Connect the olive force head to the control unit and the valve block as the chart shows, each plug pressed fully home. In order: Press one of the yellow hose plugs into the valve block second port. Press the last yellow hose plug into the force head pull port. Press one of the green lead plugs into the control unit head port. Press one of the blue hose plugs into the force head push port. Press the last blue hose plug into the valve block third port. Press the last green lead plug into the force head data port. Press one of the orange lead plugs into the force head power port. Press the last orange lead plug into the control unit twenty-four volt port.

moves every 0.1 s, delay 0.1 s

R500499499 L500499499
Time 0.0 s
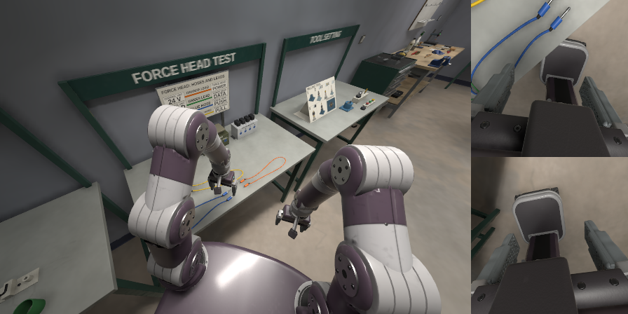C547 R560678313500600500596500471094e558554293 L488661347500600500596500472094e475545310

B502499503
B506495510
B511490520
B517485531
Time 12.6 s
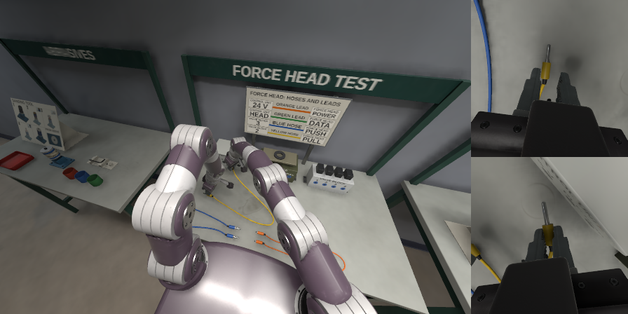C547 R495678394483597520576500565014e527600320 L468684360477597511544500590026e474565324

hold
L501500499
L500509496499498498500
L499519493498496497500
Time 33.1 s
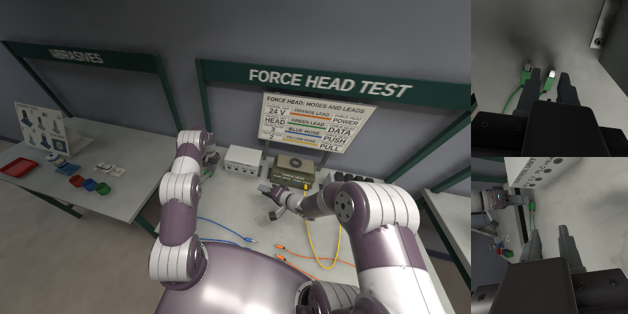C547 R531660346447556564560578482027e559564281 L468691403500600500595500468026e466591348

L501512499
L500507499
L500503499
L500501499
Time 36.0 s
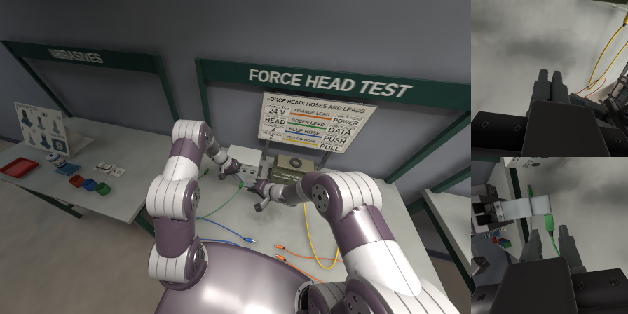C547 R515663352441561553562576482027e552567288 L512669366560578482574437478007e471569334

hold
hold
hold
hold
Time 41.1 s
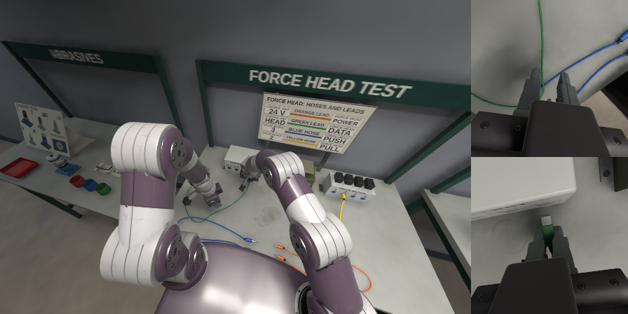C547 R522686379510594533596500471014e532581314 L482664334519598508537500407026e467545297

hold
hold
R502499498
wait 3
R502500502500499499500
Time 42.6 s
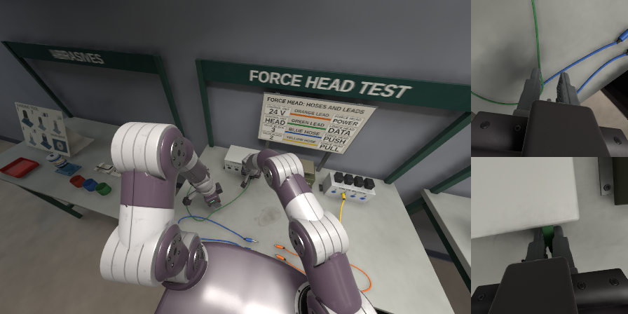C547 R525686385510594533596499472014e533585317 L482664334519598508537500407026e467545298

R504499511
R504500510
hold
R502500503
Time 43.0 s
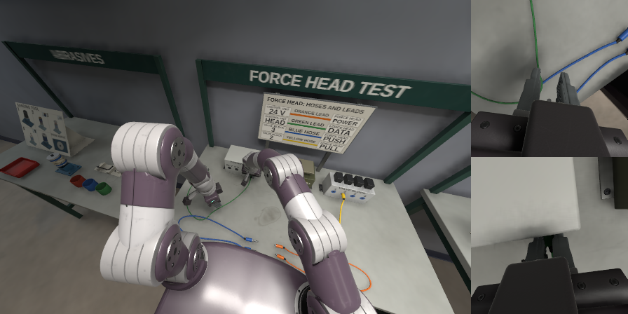C546 R525686387510594533596499472014e534586319 L482663335519598508537500407026e467545299

R501500500
R501500499
hold
R501499499
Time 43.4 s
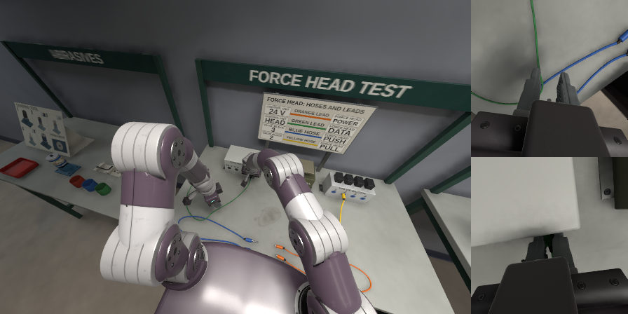C547 R525686386510594534596500472014e533585317 L482664334519598507537500407026e467545297

hold
R501499499500500500512
R501500499
R500498498
R499488496
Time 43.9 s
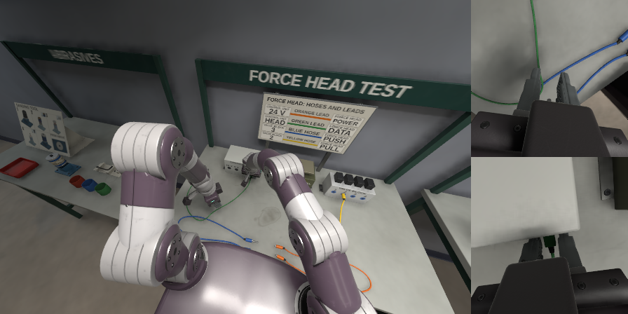C547 R525686385510594533596500472026e533585317 L482664334519598507537500407026e467545297

R499476494
R497463488
R495457481
R495465479
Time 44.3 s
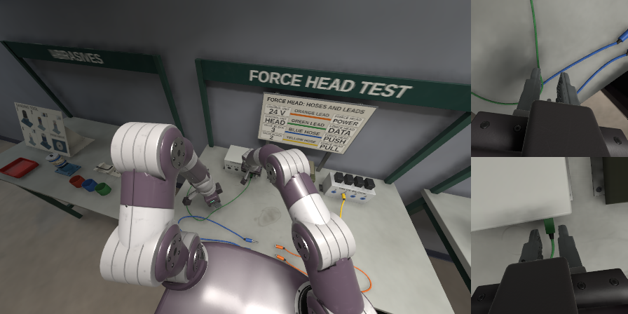C547 R523673381510593534596500472026e533573311 L482664334519598507537500407026e467545297

R496479480500500500500
R498491487
hold
hold
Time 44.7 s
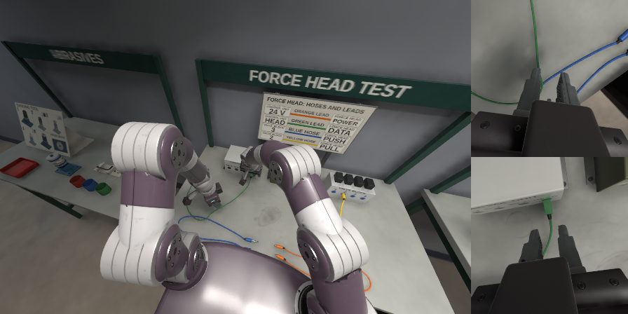C547 R522667376510593534596500473026e533567307 L482664334519598507537500407026e467545298

hold
hold
B494493500
B485481500
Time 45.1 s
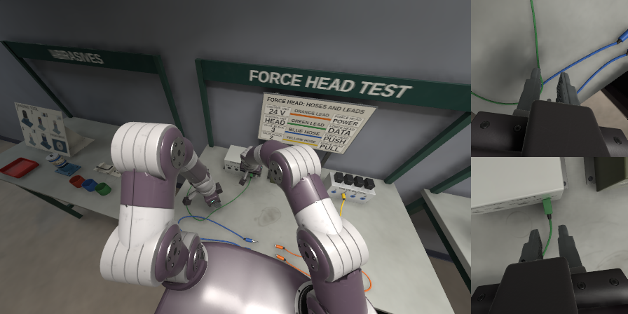C547 R522668375510594534596499472026e534567306 L482664333519598507537500407026e468545296

B476469501
R504496494 B470462501
B468460500
B470463500
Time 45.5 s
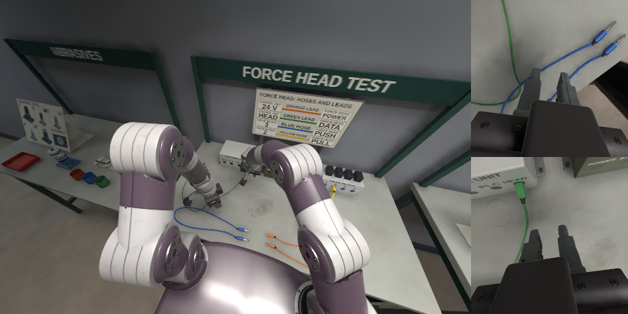C547 R522667376510593534596500472026e533567307 L482663334519598508537500407026e466545297

B479474501
B489487501
hold
hold
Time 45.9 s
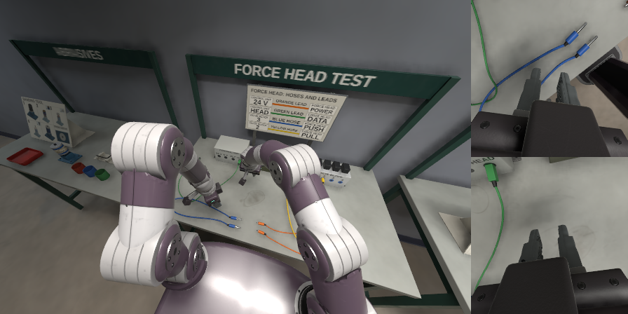C546 R521667377510593534596500473026e532567308 L481663335519598508537500407026e466545299

hold
hold
hold
hold
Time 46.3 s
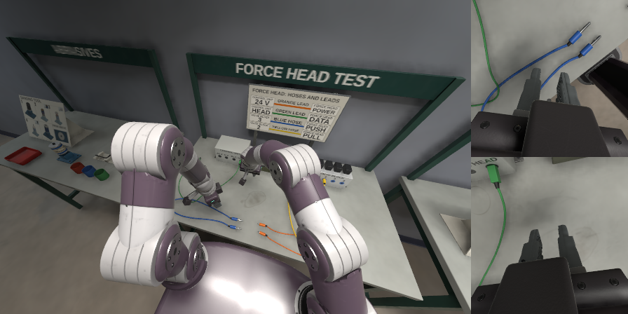C547 R522667376510594534596500472026e533567307 L482664334519598508537500407026e467545297

hold
L500500500
hold
hold
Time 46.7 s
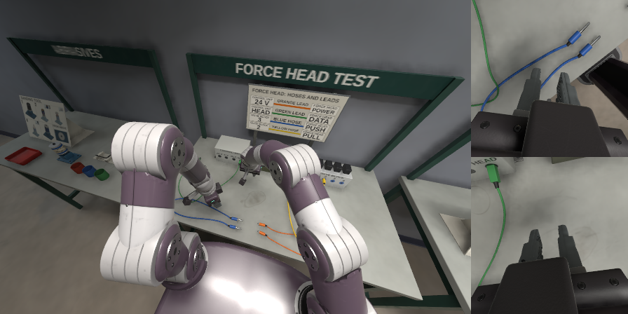C547 R522667376510594534596500472026e533567307 L482664334519598507537500407026e467545297

R503499491500503500500
R506500484500507500500
R509500478500512500500
R511500473499516501500
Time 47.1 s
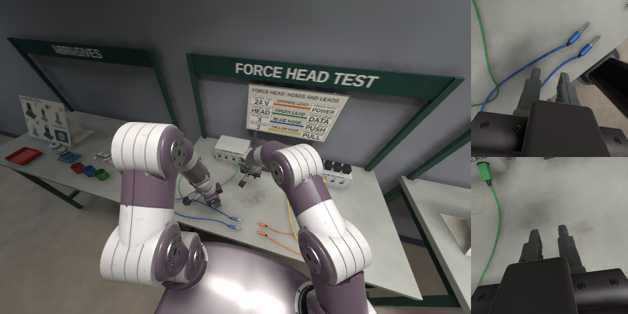C547 R524668371513594533593500463026e533565305 L482664334519598507537500407026e467545297

R512500471499518501500
R511501471499518500500
R511502471499519500500
R511502471499519501500
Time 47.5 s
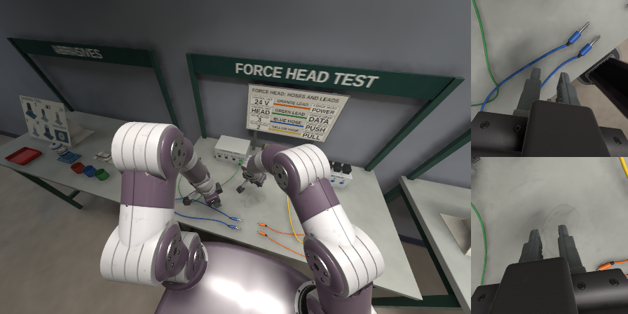C547 R528668359520594527580500440026e533562300 L482664334519598507537500407026e467545298

R511502470499519501500
R512502470499519501500
R511502470499518500500
R511502470499518500500
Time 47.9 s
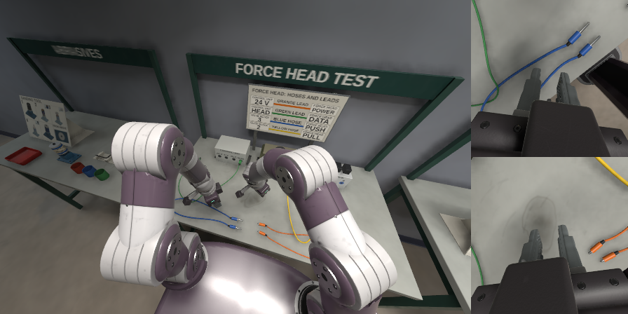C547 R533669346526595520560500420026e534559296 L482664334519598507537500407026e467545298

R511502470499519501500
R511502470499519501500 L501500499
R510502470499518501500 L506503497500504500500
R510503470499518501500 L512508495501508499500e505505507
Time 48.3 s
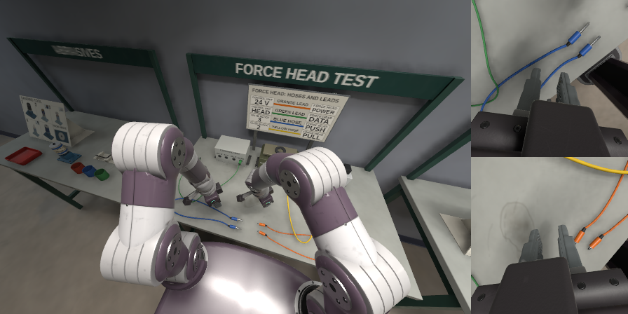C547 R537670334529595511536500407026e535557293 L483664334519598507535500406026e467546298

R510503471500519501500e502498498 L518514493501513498500e507510510
R511504471500519501500e503496495 L522518492501517497500e509514512
R510504471499518501500 L523520492501519497500
R510504471499518501500 L522521492501519497500
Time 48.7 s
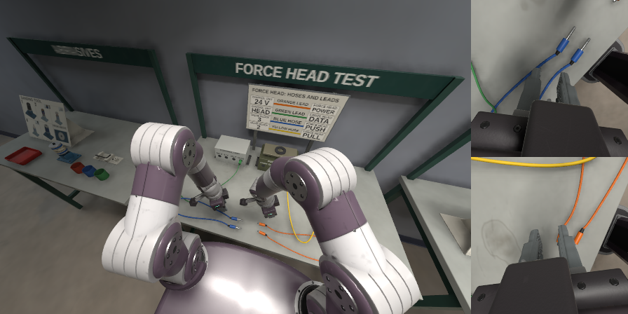C547 R541671322530595503509500400026e536554290 L491671331523597503514500401026e471551303

R510504470500519501500 L521523492501520496500
R509506472500518501500 L518523493500519496500
R507507477500514501500 L513521494500515497500
R506508482499509501500 L508517496500511498500
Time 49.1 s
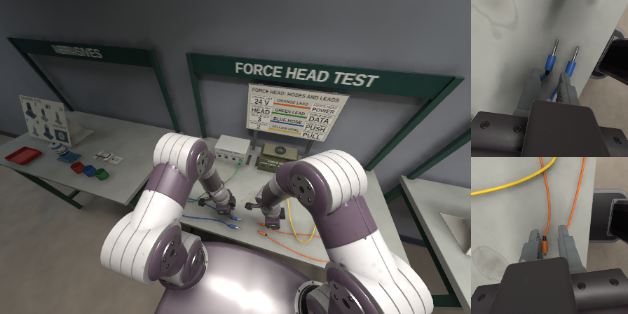C547 R545674312528596497486501401026e538554289 L498680328527596496489499401026e474559307

R503505490499505500500 L504509498501506499500
R501501496 L501502499
R500499499500500500500
hold
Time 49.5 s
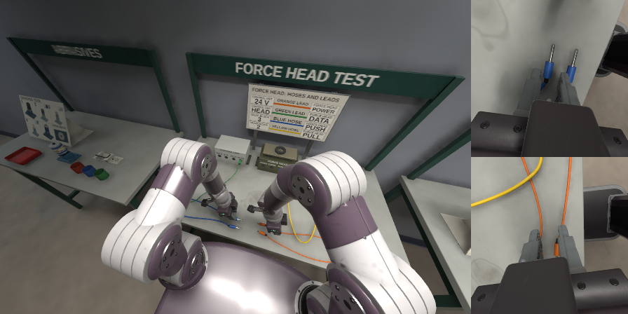C547 R546675308528596494480500402026e538555289 L499684328528596495482500402026e475563308

L500501499500500499500
L501510500499501496500
L502519500499502493500
L501521500499502494500
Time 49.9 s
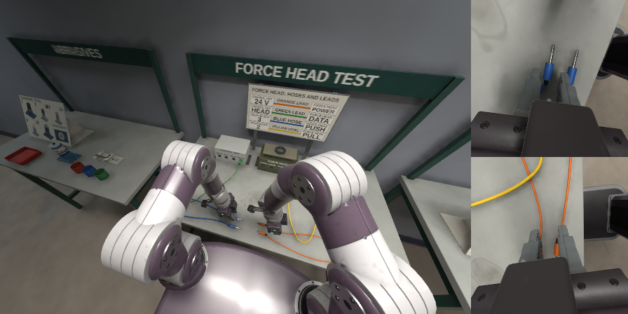C547 R546675308528596494480500402026e538555289 L499689328533594493480500402026e473569309

L500517500
L500511499
L500507499
L500504499
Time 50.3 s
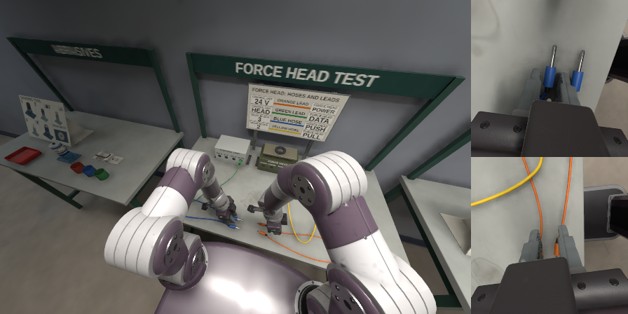C547 R546675308528596494480500402026e538555289 L499694328535593492479500402026e473574311

hold
hold
hold
L501500499500500500474
hold
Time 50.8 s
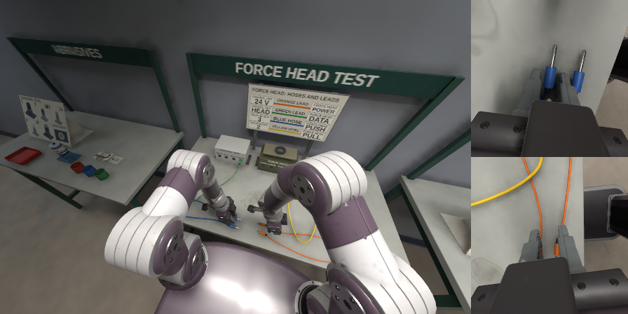C547 R546675308528596494480500402026e538555289 L499695328535593493479500402021e473575311

L501500500
hold
L500495501501499500500
L499487505501496501500
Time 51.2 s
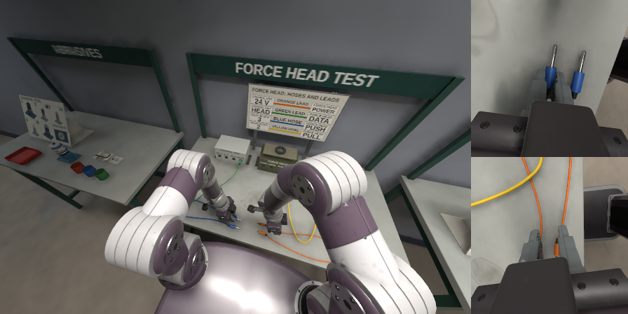C547 R546675308528596494480500402026e538555289 L499694328535593493480500402013e473574310

R495499500 L498480513500493502500
R485500501 L497475525500489502500
R473500504 L496476535500487502500
R461500507 L495479541500486503500
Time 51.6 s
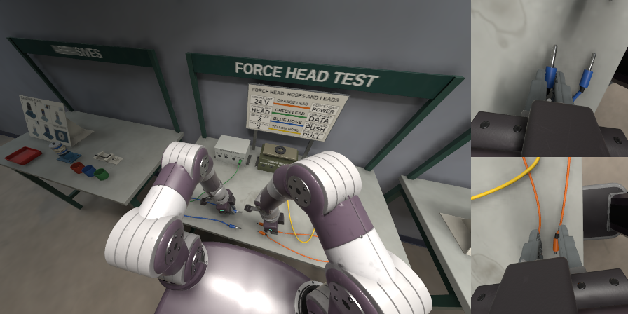C547 R540675309528596494480500402026e534556289 L498685338533594498494500400013e472566312

R454501509 L494483543500486503500
R451502509 L494486543500486503500
R451504508 L495488539500488502500
R453505507 L497491530501491502500
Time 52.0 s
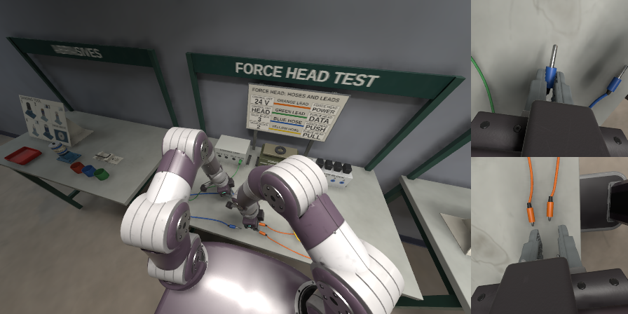C547 R520676313529596494480500402026e523560289 L496679356529596503514499401013e472563320

R453506508 L498494519501494502500
R453509508 L500497508
R460512506
R472515504
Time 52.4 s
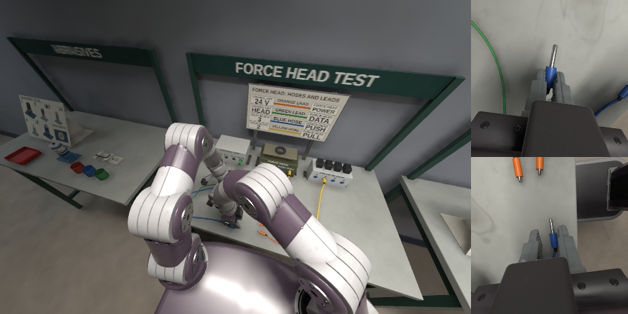C547 R501680317529595494480500402026e512569291 L496678361528596506519500402013e473563322

R484514502
hold
hold
hold
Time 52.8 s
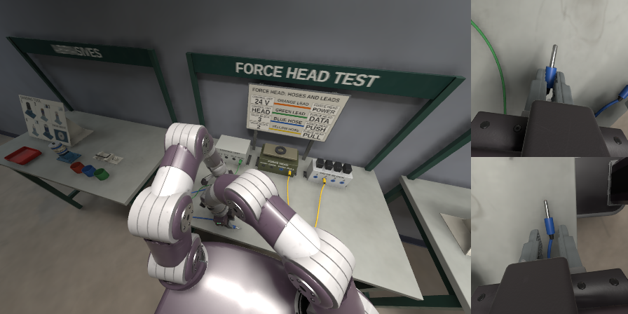C547 R497684318529596494480500402026e509573292 L496678361528596506519500402013e473563322

R501499499500500501500
hold
L500499499
R501506499501501502500
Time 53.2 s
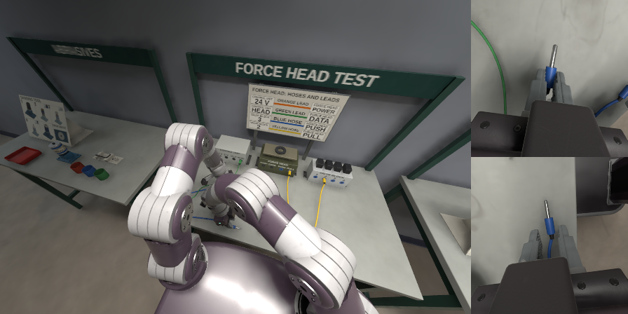C547 R497684318528596494480500402026e509572292 L496678361528596506519500402013e473563322

R503518498501501504500
R504523498501501504500
R502520499
R501515499
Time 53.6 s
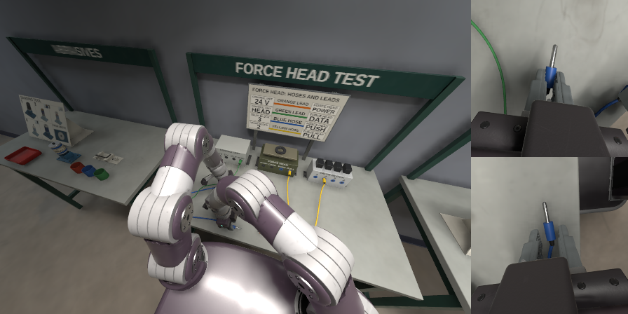C547 R498692318524597495478500402026e509577294 L496678361528596506519500402013e472563322

R501510498
R501505498
R500502499
hold
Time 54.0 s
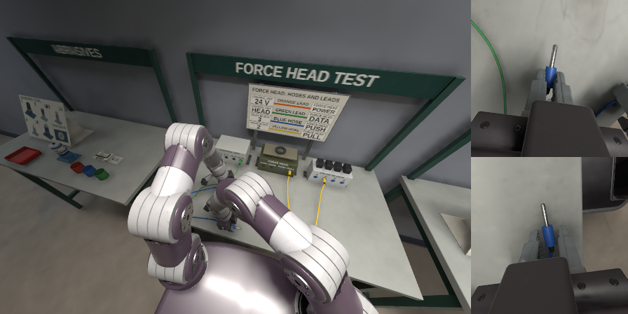C547 R498695318524597495478500402026e508579295 L496678361528596506519500402013e473563322

hold
hold
R501500499500500501474
hold
hold
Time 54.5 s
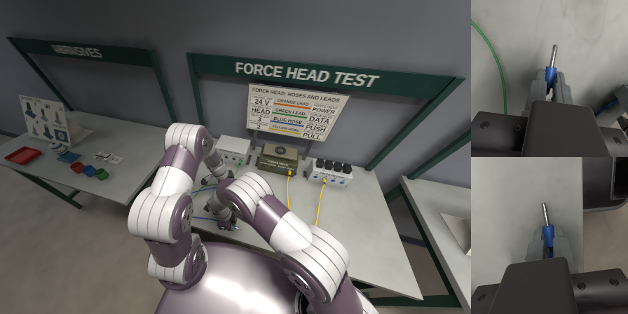C547 R498696318523597495478500402014e508579295 L496678361528596506519500402013e473563322

hold
R501493499 L501494499500499500500
R501482499 L501487499
R503467499500497500500 L501477498500498500500
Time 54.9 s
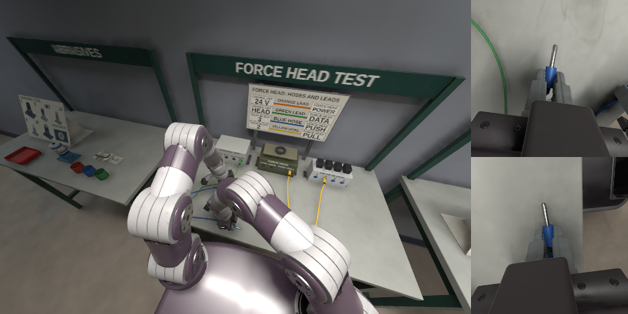C547 R498692318523597495478500402013e509576294 L496675361528596506520500402013e473561320

R505453499500492500500 L502467497500495500500
R509447499500489500500 L504461498500492500500
R513445499500488501500e512479490 L505460498500491499500e499474481
R518446500500488501500e527462480 L507461497500492499500e499486491
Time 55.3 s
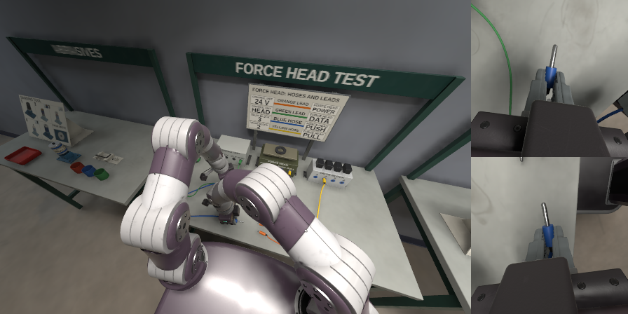C547 R501672318522598498493500400013e518561287 L497660361528596509530501405013e472552312

R523448501500489502500 L509462497500492500500
R527450501500489502500 L511462496500492500500
R531451501500488502500 L513461496500491499500
R536455501499488501500 L516462496500491499500
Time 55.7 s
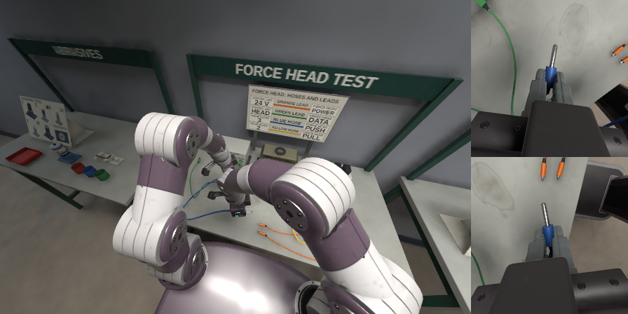C547 R512652319518598503510501400013e532547277 L501646360527595513542500409013e472544302

R539460502499488501500 L519464496500492500500
R543463503499488501500 L522466496500492500500
R546467504499489501500 L525469496500492499500
R548472504499489501500 L528473496501492499500
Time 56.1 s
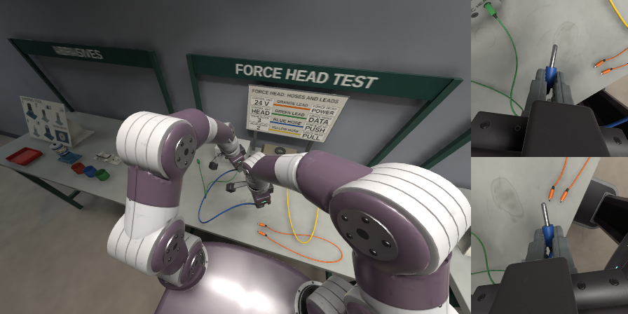C547 R526638321514599504525501403013e542541269 L508633359526595516551501414013e472541296

R551475505500488501500 L532477496501492499500
R553480506500488500500 L535483497500492499500
R554485507499488500500 L537490499500492499500
R555490508499488499500 L538498501500491499500
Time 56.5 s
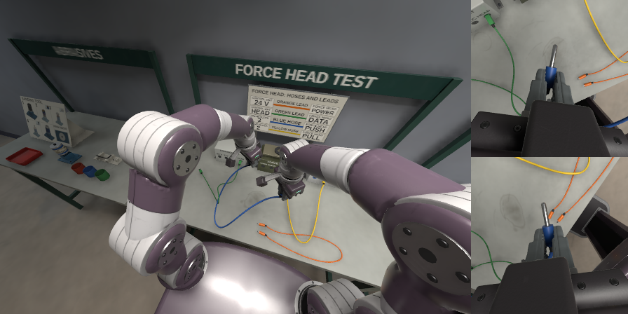C547 R550628324510599506543501410013e553537261 L524624358524595520563501422013e476539294

R556494510500488499500 L538505502501491499500
R555499510500489499500 L536512503501492498500
R556502510500488498500 L534518505501492498500
R556507512501488498500 L531523507500492499500
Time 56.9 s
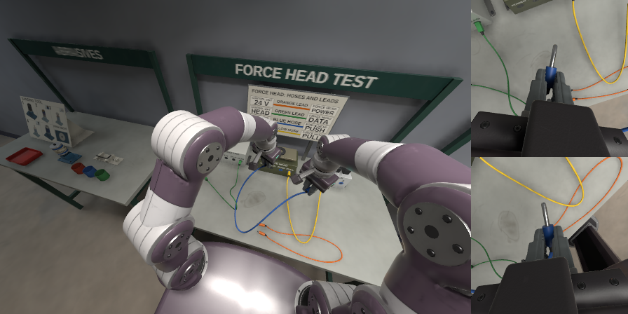C547 R574627328509599507558501418013e557537264 L540629359522595524572501431013e486543299

R554511513501488498500 L527526508500492499500
R552516514501488497500 L524528509501492499500
R550520515502488497500 L522530510501492499500
R548523516503488497500 L519532510501492499500
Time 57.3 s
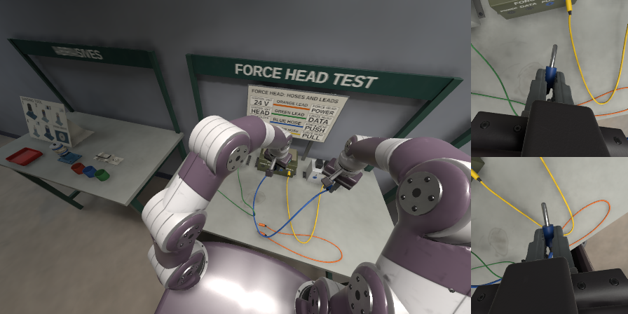C547 R596634334509599510571501430013e566541274 L551641363519594526580500440013e496551306

R546527516503489497500 L517533511501492499500
R543531517503489496500 L515533512501491499500
R540534519504488496500 L513535513501491499500
R536537520505488496500 L511535513501492499500
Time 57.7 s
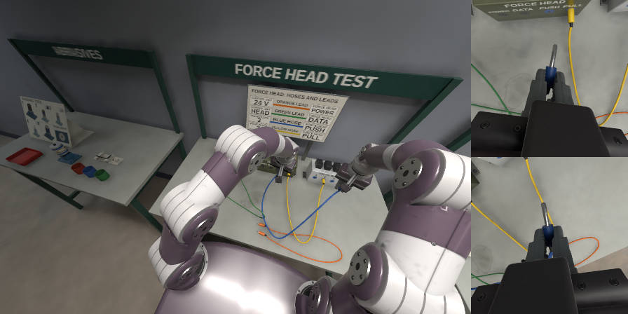C547 R614647341510598515582501443013e578550284 L558655368516594530587500451013e505561312

R532540521505488496500 L509535513501492499500
R528542522506488496500 L507536514501492499500
R524544523506488496500 L506536515502492499500
R520546523506488496500 L505536515502491499500
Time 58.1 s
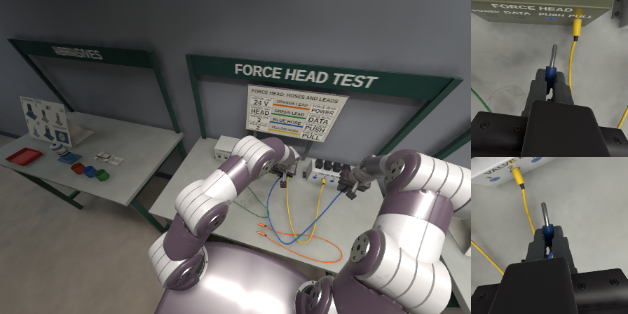C547 R626665351510597524591501458013e589564294 L562670374513594532592500462013e512574318

R516547523507489497500 L504535515501491499500
R512543521507491498500 L503532514501493499500
R507536516505494498500 L501527511
R503522510 L499517507501499500500
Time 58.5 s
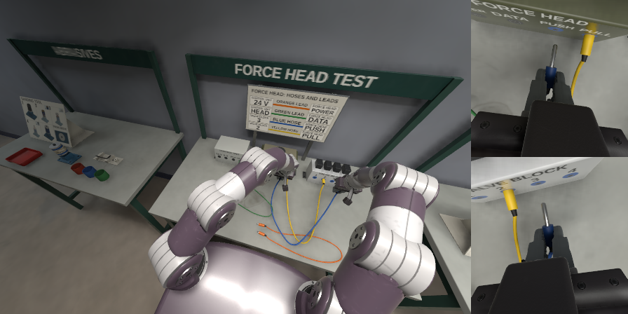C547 R632684359509594532595501470013e595580301 L564684380510593535596500471013e516588322

R500509504501499499500
hold
hold
hold
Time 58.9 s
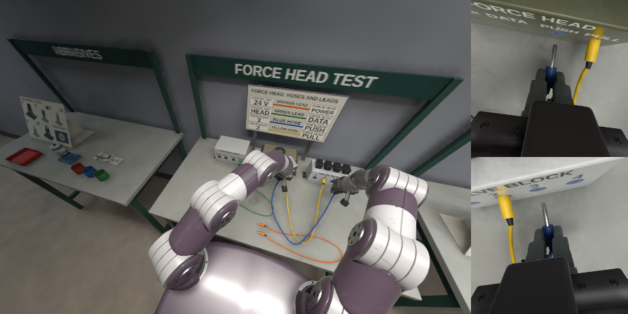C547 R632686360510594533596500471013e596583302 L564685381510593535596500471013e517589323

hold
hold
R498499500 L497500500
hold
